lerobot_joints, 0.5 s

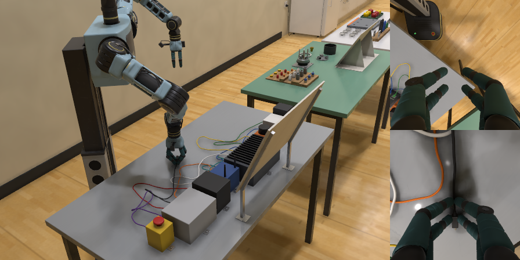R joints 59 20 -127 95 47 -53 -73, 270 -76 18, 0 0 -100, -99 12 0, 0, tips 18 -9 131, 19 6 131, -19 11 130, -19 -11 130. L joints 12 123 -40 130 103 -51 -69, 300 420 318, 0 0 -100, -1 100 0, 25, tips 18 20 131, 19 -21 131, -19 -20 131, -19 21 131. Torso joints 902. Base. Camera 343 -1633 1051, 1 87 -49, 100 -5 -6
{"right_j1.pos": 59.0, "right_j2.pos": 19.5, "right_j3.pos": -126.8, "right_j4.pos": 94.7, "right_j5.pos": 47.1, "right_j6.pos": -52.7, "right_j7.pos": -72.7, "right_grip.pos": 0, "right_thumb_x.pos": 18.5, "right_thumb_y.pos": -9.1, "right_thumb_z.pos": 131.4, "right_index_x.pos": 18.6, "right_index_y.pos": 6.3, "right_index_z.pos": 131.1, "right_middle_x.pos": -18.6, "right_middle_y.pos": 10.7, "right_middle_z.pos": 130.4, "right_ring_x.pos": -18.6, "right_ring_y.pos": -11.4, "right_ring_z.pos": 130.1, "left_j1.pos": 11.9, "left_j2.pos": 123.5, "left_j3.pos": -40.4, "left_j4.pos": 130.4, "left_j5.pos": 102.6, "left_j6.pos": -50.5, "left_j7.pos": -69.4, "left_grip.pos": 22, "left_thumb_x.pos": 18.4, "left_thumb_y.pos": 20.4, "left_thumb_z.pos": 131.3, "left_index_x.pos": 18.6, "left_index_y.pos": -20.7, "left_index_z.pos": 131.0, "left_middle_x.pos": -18.6, "left_middle_y.pos": -20.5, "left_middle_z.pos": 131.1, "left_ring_x.pos": -18.6, "left_ring_y.pos": 20.7, "left_ring_z.pos": 130.9, "t1.pos": 901.9, "forward.pos": 0.0, "left.pos": 0.0, "turn_left.pos": 0.0}

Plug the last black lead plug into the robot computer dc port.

{"right_j1.pos": 62.9, "right_j2.pos": 28.6, "right_j3.pos": -116.5, "right_j4.pos": 102.3, "right_j5.pos": 53.9, "right_j6.pos": -60.7, "right_j7.pos": -47.4, "right_grip.pos": 0, "right_thumb_x.pos": 18.5, "right_thumb_y.pos": 22.6, "right_thumb_z.pos": 109.2, "right_index_x.pos": 18.6, "right_index_y.pos": -35.5, "right_index_z.pos": 94.2, "right_middle_x.pos": -18.6, "right_middle_y.pos": -30.3, "right_middle_z.pos": 97.7, "right_ring_x.pos": -18.6, "right_ring_y.pos": 29.0, "right_ring_z.pos": 98.4, "left_j1.pos": 11.9, "left_j2.pos": 123.5, "left_j3.pos": -40.5, "left_j4.pos": 130.4, "left_j5.pos": 102.6, "left_j6.pos": -50.5, "left_j7.pos": -69.4, "left_grip.pos": 22, "left_thumb_x.pos": 18.4, "left_thumb_y.pos": 20.1, "left_thumb_z.pos": 131.3, "left_index_x.pos": 18.6, "left_index_y.pos": -20.2, "left_index_z.pos": 130.9, "left_middle_x.pos": -18.6, "left_middle_y.pos": -20.5, "left_middle_z.pos": 131.1, "left_ring_x.pos": -18.6, "left_ring_y.pos": 20.7, "left_ring_z.pos": 130.9, "t1.pos": 902.0, "forward.pos": 0.0, "left.pos": 0.0, "turn_left.pos": 0.0}
